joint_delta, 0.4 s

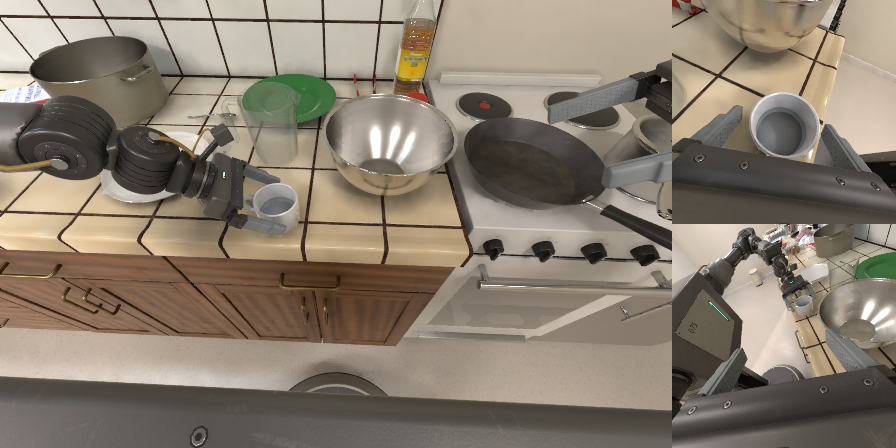R joints 69 69 -20 129 -62 47 -76, 363 -236 275, 2 89 -45, 99 -9 -13, 110. L joints 103 55 -112 130 -26 1 -93, 456 133 48, 19 -75 -63, -97 -25 0, 110. Torso joints 667. Camera 123 3 444, 59 3 -81, 4 -100 0

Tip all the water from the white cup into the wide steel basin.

L499500501499500501499439
